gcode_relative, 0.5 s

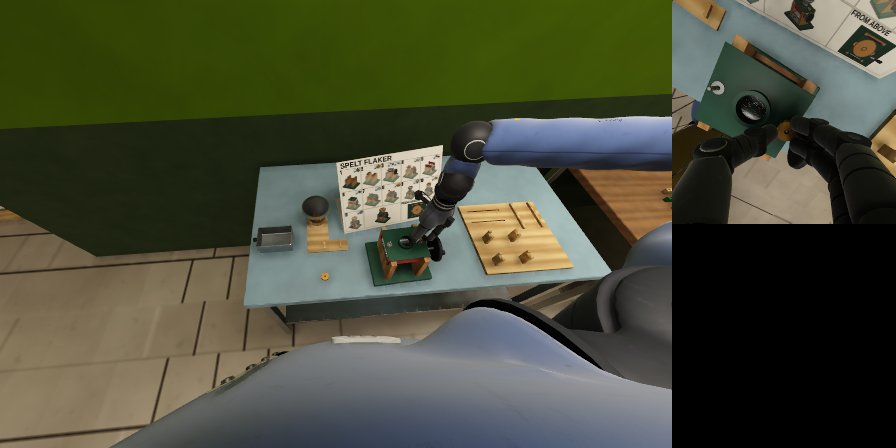R 468 -386 179, 0 0 -100, 39 -92 0, 15, tips 0 -19 176, 15 17 178, -15 18 178. Base. Camera 124 -23 889, 53 -11 -84, -20 -98 0

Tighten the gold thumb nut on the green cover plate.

G91 G1 X1.1 Y0.2 Z-0.7 A0.1 B0.0 C-35.2 S14.6
M100 (index) 0.0 1.2 1.5
